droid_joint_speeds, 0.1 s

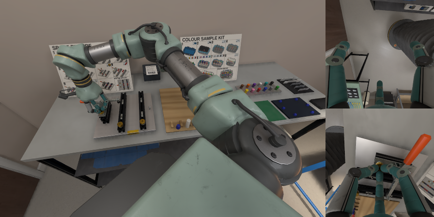R joints 100 20 -105 82 -108 95 -99, 559 -90 117, 1 0 -100, 65 -76 0, 7, tips 0 -12 146, 9 6 146, -10 6 146. L joints -2 127 24 125 -79 100 -79, 307 334 323, 0 0 -100, 0 -100 0, 142, tips 0 82 147, 71 -41 147, -71 -41 147. Torso joints 379. Base. Head -43 49. Camera 83 -51 551, 48 -45 -75, -68 -74 0

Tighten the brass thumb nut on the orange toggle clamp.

[-0.08, 0.03, 0.12, 0.01, -0.15, 0.09, 1.65, 0.95, 0.000, 0.000, 0.000, 0.000, 0.000, 0.000, 0.000, 0.000, 0.000, -0.02, 0.01, 0.00, -0.02, 0.00, -0.01, -0.01, 0.00, 0.000, 0.000, 0.000, 0.000, 0.000, 0.000, 0.000, 0.000, 0.000, -0.001, 0.000, 0.000, 0.00, 0.00, 0.00]
